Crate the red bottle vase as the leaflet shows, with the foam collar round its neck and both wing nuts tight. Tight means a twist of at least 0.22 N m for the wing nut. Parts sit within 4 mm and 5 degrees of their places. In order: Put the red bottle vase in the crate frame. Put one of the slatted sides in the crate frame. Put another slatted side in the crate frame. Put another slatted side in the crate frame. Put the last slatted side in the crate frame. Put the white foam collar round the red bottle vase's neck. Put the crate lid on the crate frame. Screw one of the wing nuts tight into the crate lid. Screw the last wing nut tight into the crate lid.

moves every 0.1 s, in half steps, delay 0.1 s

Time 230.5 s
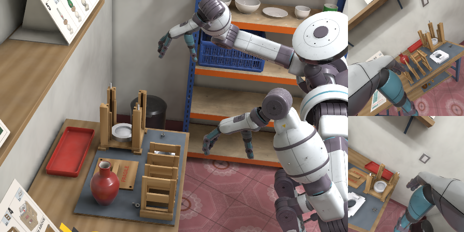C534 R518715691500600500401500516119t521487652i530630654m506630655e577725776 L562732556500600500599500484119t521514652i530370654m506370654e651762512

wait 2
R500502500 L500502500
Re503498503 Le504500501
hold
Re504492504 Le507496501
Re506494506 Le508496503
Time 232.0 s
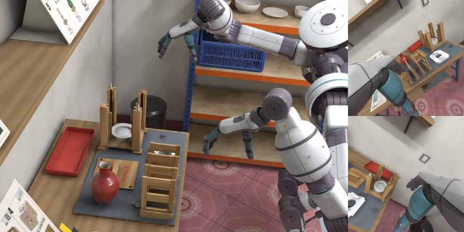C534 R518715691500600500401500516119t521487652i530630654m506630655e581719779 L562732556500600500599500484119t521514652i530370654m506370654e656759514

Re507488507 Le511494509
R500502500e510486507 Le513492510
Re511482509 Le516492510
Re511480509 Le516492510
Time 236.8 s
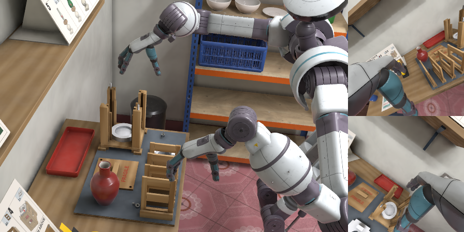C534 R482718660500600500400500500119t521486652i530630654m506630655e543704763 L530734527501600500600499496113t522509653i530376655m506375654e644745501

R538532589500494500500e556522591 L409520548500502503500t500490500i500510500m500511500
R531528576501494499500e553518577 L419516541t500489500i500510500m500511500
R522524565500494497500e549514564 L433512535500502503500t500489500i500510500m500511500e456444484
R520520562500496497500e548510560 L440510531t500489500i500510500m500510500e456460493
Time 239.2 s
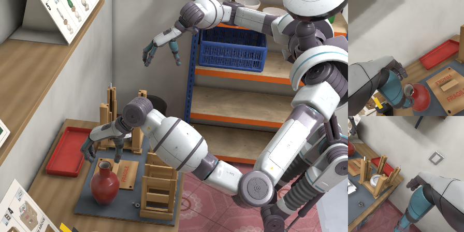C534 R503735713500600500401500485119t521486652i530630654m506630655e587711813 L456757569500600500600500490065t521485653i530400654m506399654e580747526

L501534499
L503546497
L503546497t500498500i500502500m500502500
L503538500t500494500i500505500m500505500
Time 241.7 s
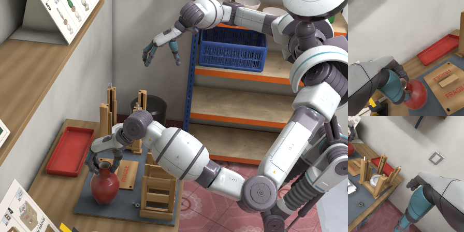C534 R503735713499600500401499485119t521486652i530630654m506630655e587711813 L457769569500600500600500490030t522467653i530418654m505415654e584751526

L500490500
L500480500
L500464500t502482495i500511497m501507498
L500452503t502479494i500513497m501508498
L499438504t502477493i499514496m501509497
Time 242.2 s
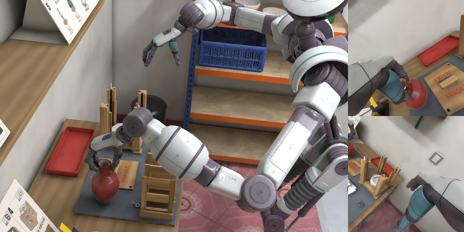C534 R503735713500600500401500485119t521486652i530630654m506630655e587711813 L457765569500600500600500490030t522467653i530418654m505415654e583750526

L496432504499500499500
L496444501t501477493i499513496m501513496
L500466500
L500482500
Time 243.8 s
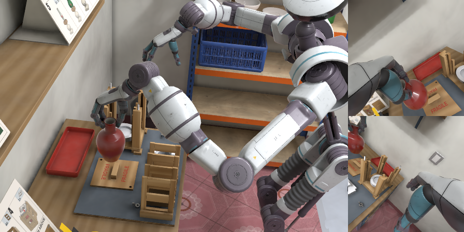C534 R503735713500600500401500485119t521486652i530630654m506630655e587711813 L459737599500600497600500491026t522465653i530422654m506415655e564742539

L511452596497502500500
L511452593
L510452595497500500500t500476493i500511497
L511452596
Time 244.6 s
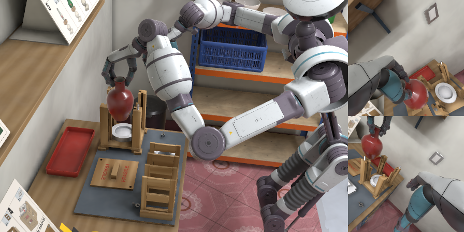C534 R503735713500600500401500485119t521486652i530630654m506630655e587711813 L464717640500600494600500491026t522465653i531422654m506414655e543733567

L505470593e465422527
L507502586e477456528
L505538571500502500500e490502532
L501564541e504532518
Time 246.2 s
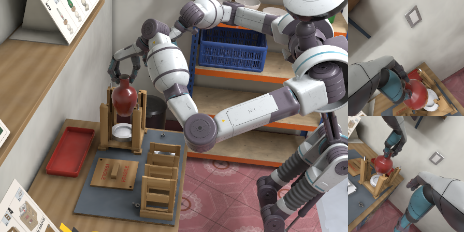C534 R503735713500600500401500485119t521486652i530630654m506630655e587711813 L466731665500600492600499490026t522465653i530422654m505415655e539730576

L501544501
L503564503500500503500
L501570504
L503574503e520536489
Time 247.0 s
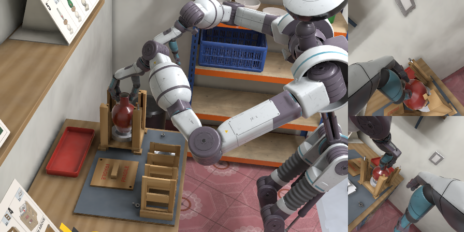C534 R503735713500600500401500485119t521486652i530630654m506630655e587711813 L466754666498600492600501490026t522465653i530422654m505415655e545742573

L500520500t500483495i499508498m501511496e506508497
L497512500t500494499i500503500m500504499
Lt500501500i500499500m500499500
hold
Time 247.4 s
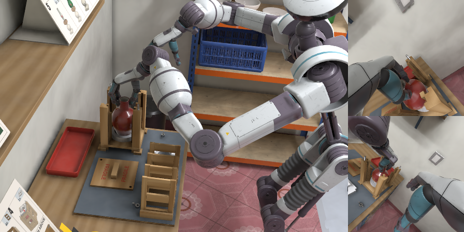C534 R503735713499600500401499485119t521486652i530630654m506630655e587711813 L466758665498600492600502491027t522465653i530422654m505415655e546744572

Li500499500m500499500
Lt501500500i500499500m500499500
Lt500502500i500497500m500497500
Lt500507500i500492500m500493499
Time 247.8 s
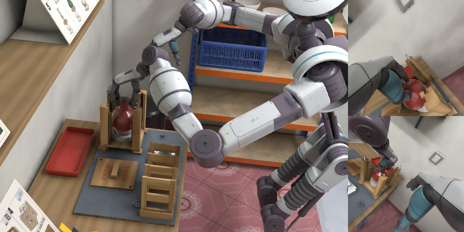C534 R503735713500600500401500485119t521486652i530630654m506630655e587711813 L465759665498600492600501491030t522467653i530420654m505413655e546744572

Lt499512499i500488500m501492499
Lt500512500i500487501m501491500
Lt500510500i499488500m501493500
Lm500496500
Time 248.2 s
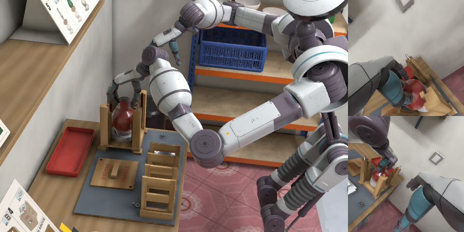C534 R503735713499600500401500485119t521486652i530630654m506630655e587711813 L466759665498600492600501490051t521478653i531408654m506404655e546744572

hold
Li500499500
hold
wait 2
L499474499
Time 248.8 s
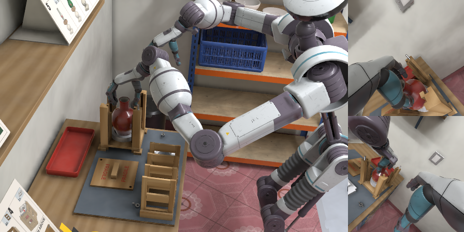C534 R503735713499600500401499485119t521486652i530630654m506630655e587711813 L466759665498600492600501490063t522484653i530401654m506400655e546744572

R499502496500498500500t500501501i500499501m500498500 L499448499
R500504475500490500500t500505501i500495501m500495500 L496422499501504499500
R503508446501482499500t500508501i500492501m500492500 L494414494501510499500
R503508418500472500500t500511501i500491500m500490500 L494420469501514499500e489458475
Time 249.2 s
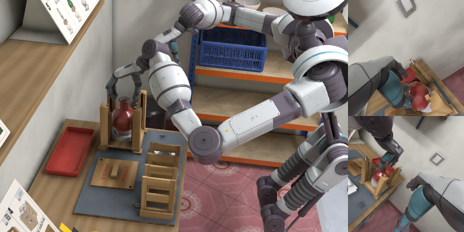C534 R503735711500600500402500482119t521488652i530627655m506628654e586711812 L465749665498600492599501489063t522484653i530401654m506400655e544740573

R505508400500466500500t500511501i500495499m500489500 L497438441503516497500e504468448
R506510393500464500500i500497498m500489500 L502462414504516499500e523484427
R506508390500464500500t500504499i500496499m500489500 L505480400504516499500
R506510390499464499500t500502498i500493499m500489500 L507496394503514497500
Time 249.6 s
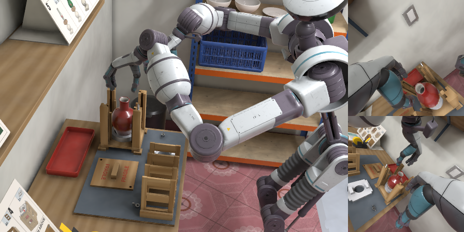C534 R503737691500600500408500460093t521502655i530616655m506615654e575715802 L465735655498600494598501478063t522484653i530401654m506400655e544733564

R505512388499464499500t500505499i500491500m500489500e439512433 L505500394503514497500
R506512390500464500500t500508500i500490500m500489500 L500502398504514499500
R510510388499462501500t500510500i500489500m500489500 L499502400504514499500
R510510388497462500500t500511500i500489500m500489500 L499502397503514497500
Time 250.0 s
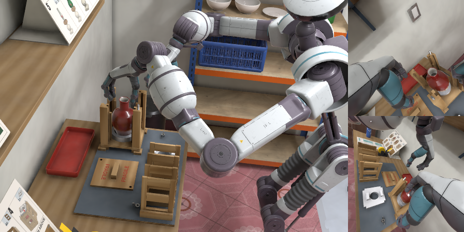C534 R504740667500600501423501437076t521507653i530606655m506601655e561718788 L465735632498600496595500467063t522484653i530401654m506400655e554734546

R509510393499464499500t500510500i500489500m500489500 L499502394503512497500
R509510393500464500500t500510500i500489500m500489500e452504418 L502502394501512499500e553486434
R510512388499464501500t500510500i500489500m500495500e455504415 L503502393501514499500
R509512390499464501500t500510500i500495500m500496500e459506411 L502498394503514497500
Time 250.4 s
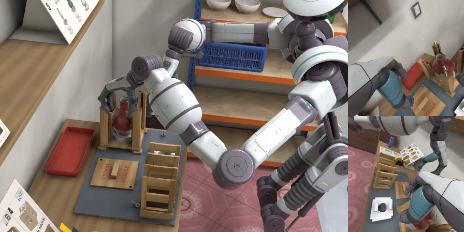C534 R506742643501600501443501418050t521519653i530592655m506587655e550721770 L465735610499600498591500458063t522484653i530401654m506400655e565732532

R509514393499464499500t500510500i500495500m500498500e464508409 L500500401504514499500
R507512394497464500500t500502499m500497499e468506408 L499500419503510500500
R510518394499464501500t501509498i500490498m500495499 L500502441501508499500
R509520395499464501500t500502500i500498500m500499500 L500500469
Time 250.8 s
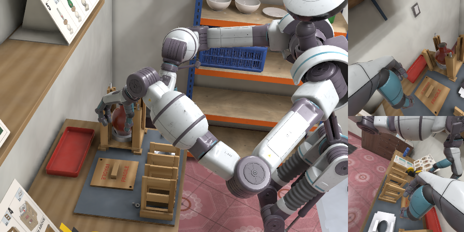C534 R508745620500600501468501405033t521530653i530584655m506583654e541721750 L465735589500600500586500449063t522484653i530401654m506400655e574730522

R506524404500468500500t500501500i500499500
R504536439499480499500t500507499i500497500m500499500
R503542475497492500500t500501500i500502500m500501500
R501530496499498501500
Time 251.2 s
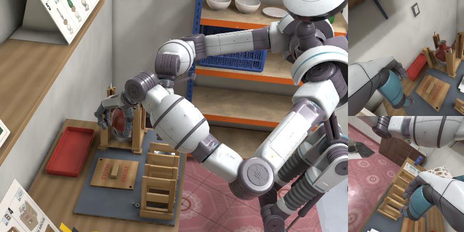C534 R509750600500600501490501401026t522534653i530580654m506581654e537724731 L465735585500600500585500447063t522484653i530401654m506400655e575729520

L500498503
hold
hold
hold
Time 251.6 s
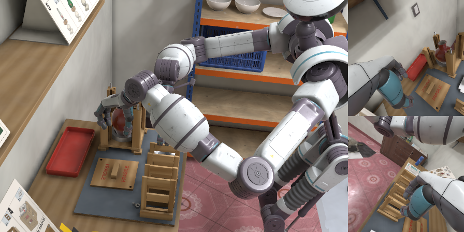C534 R510754600500600501491501400027t522534653i530582654m506582654e538726731 L465735585500600500585500448063t522484653i530401654m506400655e575729520

R499500501
hold
R499500501
R499500501
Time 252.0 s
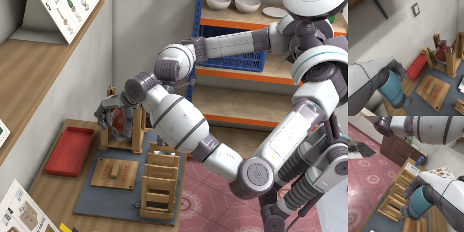C534 R509754599500600501491501400028t522534653i530582654m506582654e538726731 L465735585500600500585500448063t522484653i530401654m506400655e575729520

hold
hold
R501518499499500499500
R503536500i500499500m500499500
R501542501t500503500i500496500m500496500e508520509
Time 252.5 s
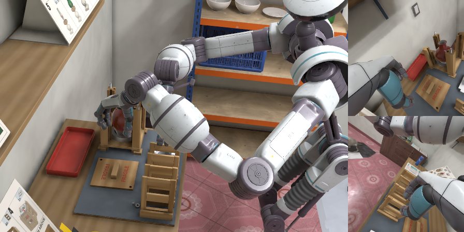C534 R509755599500600500491500400028t522534653i530582654m506582654e538727731 L465735585500600500585500448063t522484653i530401654m506400655e575729520

R500532500499500501500e506512509
R500520500i500499500m500499500
Rt500499500i501500500m500499500
Rm500501500
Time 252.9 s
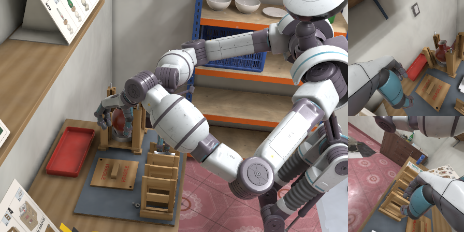C534 R510763600500600500491500400022t522537653i530579654m506578654e539731732 L465735585500600500585500448063t522484653i530401654m506400655e575729520

Rt500503499i500497499m500498499
Rt500500501i500499500m500499500
Rt500503501i500496501m500496501
Rt500502501
Rt500505500i500495500m500495500
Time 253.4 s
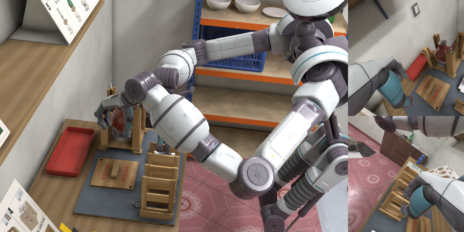C534 R510763600500600500491500400020t522537653i530578655m506577654e539731732 L465735585500600500585500448063t522484653i530401654m506400655e575729520

Rt500506500i500493500m500494500
Rt500505500i500493500m500494500
Rt500505500i500494500m500495500
Rt500501499i500494499m500494499
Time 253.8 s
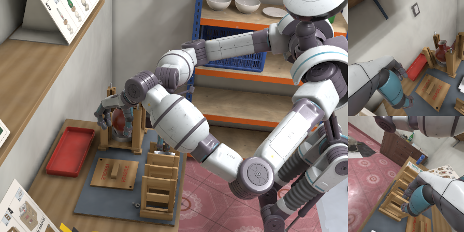C534 R510763600500600500491500400007t522543654i530570655m506570655e539731732 L465735585500600500585500448063t522484653i530401654m506400655e575729520

Rt500506498i499496498m500498499
Rt501512496i499493497m500498498
Rt501517495i499492497m500498498
Rm500496498
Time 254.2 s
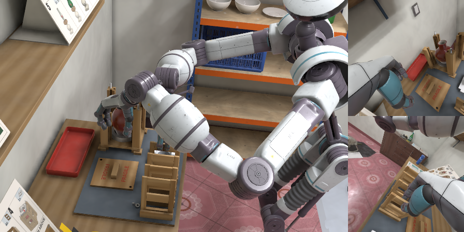C534 R510763600500600500491500400004t522543653i530568655m506568655e539731732 L465735585500600500585500448063t522484653i530401654m506400655e575729520

Ri500491497
Ri500490496
hold
R500498500
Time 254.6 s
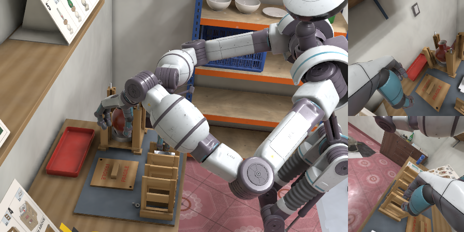C534 R510763600500600500491500400003t522545653i530568655m505569655e539731732 L465735585500600500585500448063t522484653i530401654m506400655e575729520

R500490500
R501478499
R504462499
R504448499
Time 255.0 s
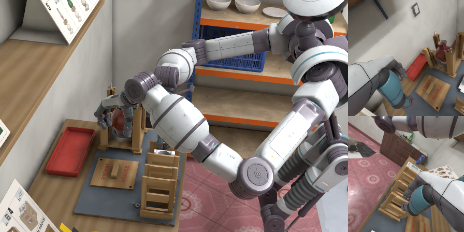C534 R510760599500600500491500400003t521545653i530568655m505569655e539730732 L465735585500600500585500448063t522484653i530401654m506400655e575729520

R499434499
R494430497
R496444499
R499464501
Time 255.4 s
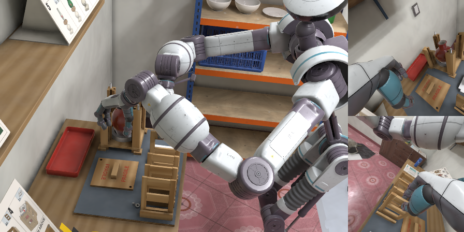C534 R509747599500600500491500400003t521545653i530568655m505569655e537723731 L465735585500600500585500448063t522484653i530401654m506400655e575729520

R500482503
hold
hold
hold
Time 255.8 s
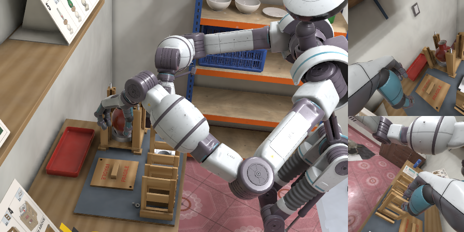C534 R509742599500600500491500400003t521545653i530568655m505569655e536721730 L465735585500600500585500448063t522484653i530401654m506400655e575729520

hold
hold
R501500499
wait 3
R489482508500510500500e497482511
R479464518500520500500
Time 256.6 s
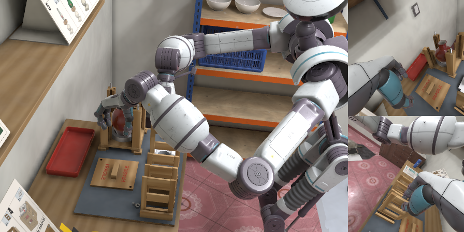C534 R510742599500600500491500400003t521545653i530568655m505569655e536721730 L465735585500600500585500448063t522484653i530401654m506400655e575729520

R469446531500526500500
R465442538500532500500
R460432539500536500500
R462430538500536500500
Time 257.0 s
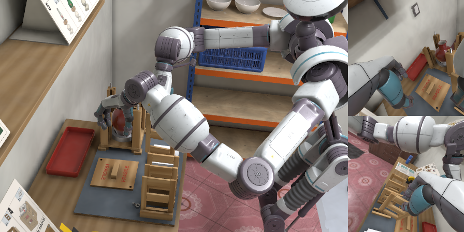C534 R503732605500600500472500404003t521545653i530568655m505569655e535714735 L465735585500600500585500448063t522484653i530401654m506400655e575729520

R460428537499536501500
R459432538501536501500e497448520
R460432539501536501500e497446517
R462436538501536501500e499450516
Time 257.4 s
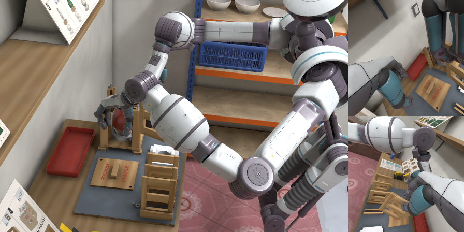C534 R495717613500600499447499415003t521545653i530568655m505569655e535704740 L465735585500600500585500448063t522484653i530401654m506400655e575729520

R462444541500536500500e500456514
R460448542500536500500
R455460548501536501500
R450472555501536501500
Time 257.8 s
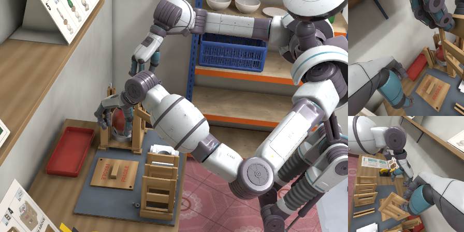C534 R486705623500600499426499432003t521545653i530568655m505569655e535694743 L465735585500600500585500448063t522484653i530401654m506400655e575729520

R445484558501536501500
R443494559501534501500
R443502559501534501500
R440502562500536503500i499491497m501494498e506488520
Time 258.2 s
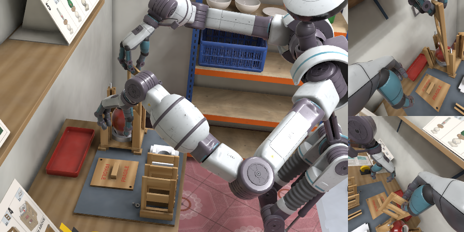C534 R475701635500600500411500454003t521545653i530568655m505569655e536691747 L465735585500600500585500448063t522484653i530401654m506400655e575729520

R440504562501536501500e506488517
R442504563501536501500e504490513
R440500559501536501500e501490504
R439496558501536501500e500486500
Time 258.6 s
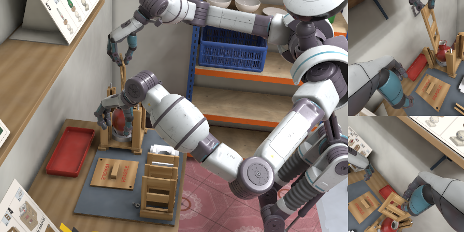C534 R462701649499600500402499480003t522545653i530568655m506568655e537689751 L465735585500600500585500448063t522484653i530401654m506400655e575729520

R440498556501536501500e500486497
R446506554501532501500e500492500
R463518539500522503500
R480530525501512501500
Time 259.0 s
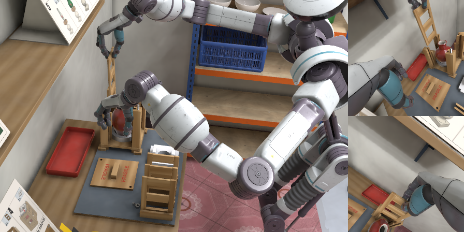C534 R450701661499600500400499506003t522545653i530568655m506568655e537686751 L465735585500600500585500448063t522484653i530401654m506400655e575729520

R493524510
R500512503
hold
hold
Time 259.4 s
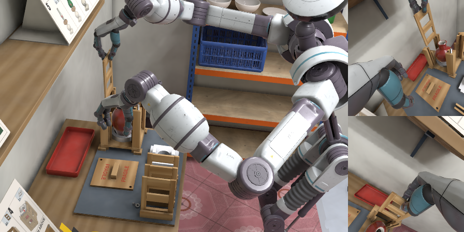C534 R447706665499600500401499511003t522545653i530568655m506568655e537689752 L465735585500600500585500448063t522484653i530401654m506400655e575729520

hold
hold
R500500500500500503500
R500498500500498503500
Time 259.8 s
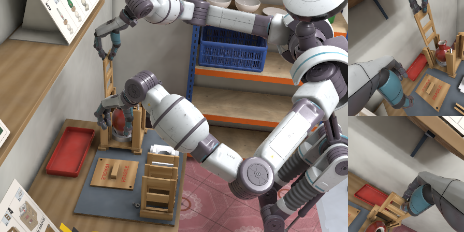C534 R447706665498600501401498511003t522545653i530568655m506568655e537689752 L465735585500600500585500448063t522484653i530401654m506400655e575729520

R500498500501496504500
hold
R500500500500498503500
hold
